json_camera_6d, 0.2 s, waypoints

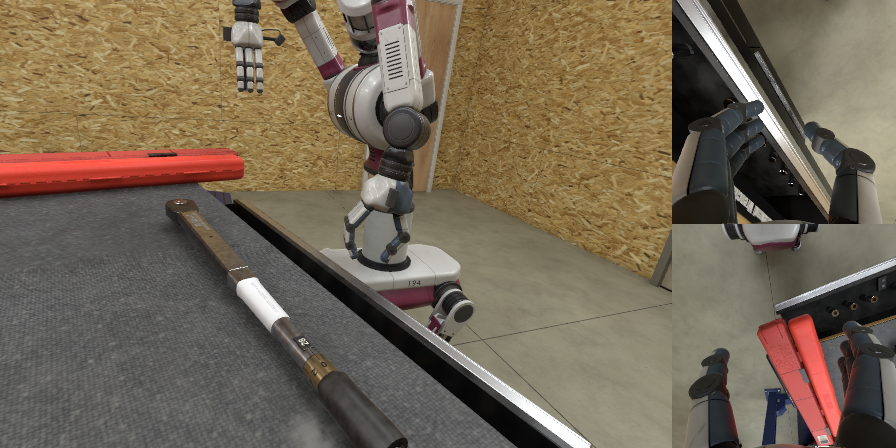R -233 -365 996, -8 94 34, 31 35 -88, 126, tips 0 -75 145, 23 74 147, 0 74 147, -23 74 147. L 65 51 730, -26 93 26, 97 24 10, 46, tips 0 33 145, 23 -31 146, 0 -31 146, -23 -31 147. Camera 447, 8 -94 -34
{"right": {"position": [-0.233, -0.365, 0.996], "rotation": [0.946, -0.041, 0.320, 0.314, 0.350, -0.883], "gripper": 0.126, "thumb": [0.000, -0.075, 0.145], "index": [0.023, 0.074, 0.147], "middle": [0.000, 0.074, 0.147], "ring": [-0.023, 0.074, 0.147]}, "left": {"position": [0.065, 0.051, 0.730], "rotation": [-0.036, -0.273, 0.961, 0.965, 0.240, 0.104], "gripper": 0.046, "thumb": [0.000, 0.033, 0.145], "index": [0.023, -0.031, 0.146], "middle": [0.000, -0.031, 0.146], "ring": [-0.023, -0.031, 0.147]}}

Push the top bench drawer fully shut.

{"right": {"position": [-0.233, -0.364, 0.996], "rotation": [0.946, -0.041, 0.321, 0.314, 0.350, -0.882], "gripper": 0.126, "thumb": [0.000, -0.075, 0.145], "index": [0.023, 0.074, 0.147], "middle": [0.000, 0.074, 0.147], "ring": [-0.023, 0.074, 0.147]}, "left": {"position": [0.085, 0.056, 0.729], "rotation": [-0.185, -0.286, 0.940, 0.940, 0.229, 0.254], "gripper": 0.047, "thumb": [0.000, 0.033, 0.145], "index": [0.023, -0.031, 0.146], "middle": [0.000, -0.031, 0.146], "ring": [-0.023, -0.031, 0.147]}}
